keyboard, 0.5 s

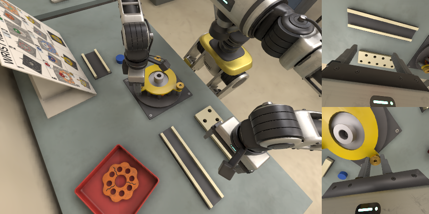R -42 479 330, -1 100 -1, 1 -1 -100, 28. L 206 434 87, 0 100 0, -55 0 83, 99. Base. Camera 566, 7 89 45, 100 -8 0

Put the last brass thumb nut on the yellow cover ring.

R> e53 x28
